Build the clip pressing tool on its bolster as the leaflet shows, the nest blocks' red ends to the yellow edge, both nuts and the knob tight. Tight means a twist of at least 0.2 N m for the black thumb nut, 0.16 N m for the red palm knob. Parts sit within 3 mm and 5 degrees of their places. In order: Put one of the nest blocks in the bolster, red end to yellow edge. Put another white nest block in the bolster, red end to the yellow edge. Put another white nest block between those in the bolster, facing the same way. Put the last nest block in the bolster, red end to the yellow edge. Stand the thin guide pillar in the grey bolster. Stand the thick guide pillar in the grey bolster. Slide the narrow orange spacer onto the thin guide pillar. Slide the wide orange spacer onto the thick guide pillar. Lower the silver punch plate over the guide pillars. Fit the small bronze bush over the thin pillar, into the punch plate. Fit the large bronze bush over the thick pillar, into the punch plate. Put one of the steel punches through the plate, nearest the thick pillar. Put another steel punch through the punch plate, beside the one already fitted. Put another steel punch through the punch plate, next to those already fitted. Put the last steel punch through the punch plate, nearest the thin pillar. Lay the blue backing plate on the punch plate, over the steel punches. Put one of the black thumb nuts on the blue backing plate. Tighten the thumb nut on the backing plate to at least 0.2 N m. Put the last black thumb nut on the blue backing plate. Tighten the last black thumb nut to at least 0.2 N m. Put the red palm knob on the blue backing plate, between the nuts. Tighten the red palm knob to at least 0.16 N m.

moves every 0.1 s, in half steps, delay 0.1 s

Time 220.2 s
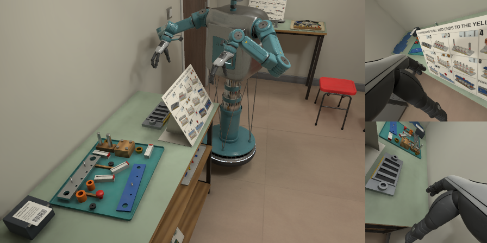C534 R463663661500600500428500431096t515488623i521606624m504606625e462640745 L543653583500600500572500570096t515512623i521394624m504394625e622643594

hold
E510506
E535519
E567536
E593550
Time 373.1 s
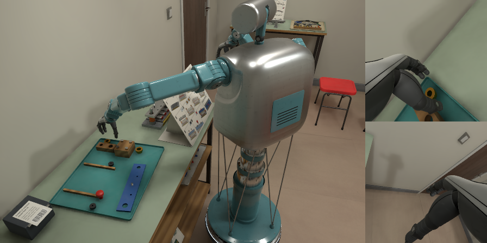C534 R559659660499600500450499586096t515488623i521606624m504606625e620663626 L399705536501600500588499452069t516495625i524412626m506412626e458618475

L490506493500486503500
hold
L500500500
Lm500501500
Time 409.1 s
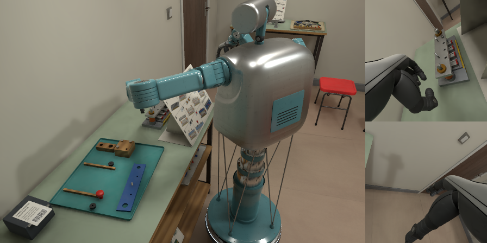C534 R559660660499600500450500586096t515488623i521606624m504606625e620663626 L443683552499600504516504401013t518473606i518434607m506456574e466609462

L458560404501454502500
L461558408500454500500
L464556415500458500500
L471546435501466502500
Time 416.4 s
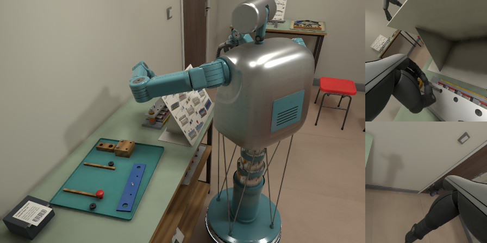C534 R559659660499600500450499586096t515488623i521606624m504606625e620663625 L467687601504600503423505437003t518467606i518442608m506455562e453633517

L502518499
L500510500
L500504500
hold
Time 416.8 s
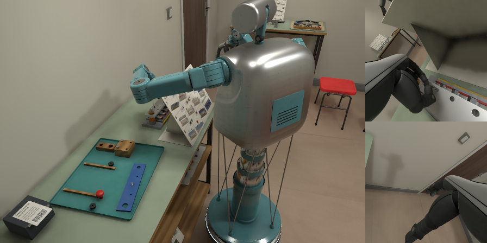C534 R559659660499600500450500586096t515488623i521606624m504606625e620663625 L467690601503600503423504436003t518467606i518442608m506455562e454634517

hold
hold
hold
L500498500
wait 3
L500518500
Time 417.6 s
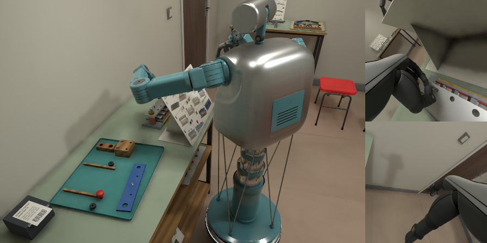C534 R559659660499600500450499586096t515488623i521606624m504606625e620663625 L467690601503600503423504436003t518467606i518442608m506455562e454634517

L498536501
L498542501
L500536500
L502520499
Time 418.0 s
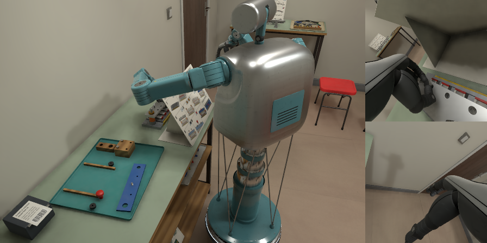C534 R559660660499600500450500586096t515488623i521606624m504606625e620663625 L467697601504600503423505437003t518467606i518442608m506455562e455637518

L500506500
hold
L500500500
Lt499496498i501505498
Lt500499499i501502499
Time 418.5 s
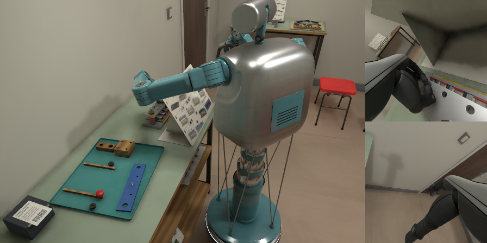C534 R559659660499600500450499586096t515488623i521606624m504606625e620663625 L467699601503600503423504436003t518467606i518442608m506455562e455638519

Lt500501500i500499500
Lt501502500
Lt500503500i499498499
Lt500503501i499498500
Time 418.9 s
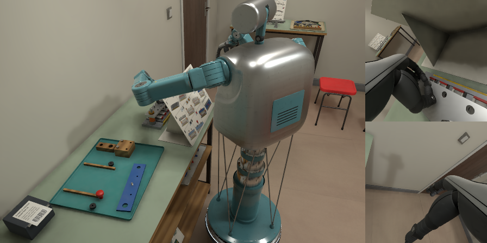C534 R559659660499600500450499586096t515488623i521606624m504606625e620663625 L467699601503600503423504436006t518468606i518440608m506455562e455638518

Lt499505500i499493500m500501502
Lm500501506
Lt500502500m500502507
Lm500501507
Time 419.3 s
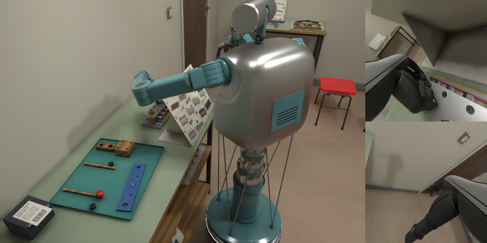C534 R559659660499600500450499586096t515488623i521606624m504606625e620663625 L467699601503600503423504436013t517473606i517434608m506456566e455638518

L500496500m500500506
L500476500
L495454493500498500500
L482446468500488500500e485464454
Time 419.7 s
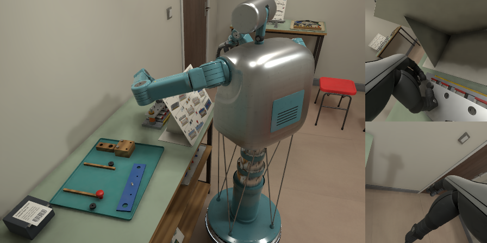C534 R559660660499600500450500586096t515488623i521606624m504606625e620663625 L467695601503600503423505436013t517473607i517433608m506457573e455637518

L467452440498478501500m500500501
L452468416500468500500
L444484402500462500500
L441494394500460500500
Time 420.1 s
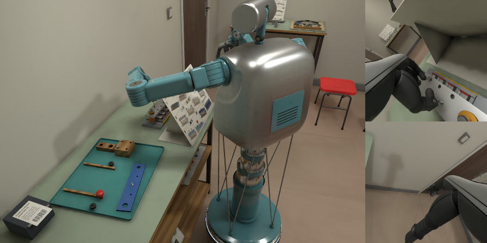C534 R559659660499600500449500586096t515488623i521606624m504606625e620663626 L459687587502600504436504423013t518473607i517433608m506457574e452629503

L440498393500458500500
L440508395499458498500
L442518399499460498500
L441526400500460500500
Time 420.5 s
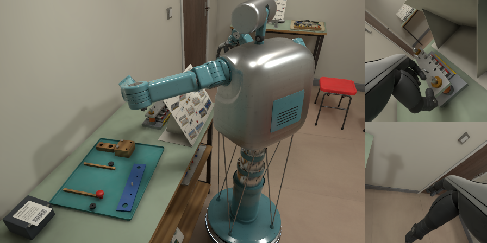C534 R559659660499600500450499586096t515488623i521606624m504606625e620663626 L446687565501600504463504407013t518473607i517433608m506457574e456619480

L438530399500460500500
L437530398500460500500
L438530397500460500500e525474463
L438532397500460500500e524486465
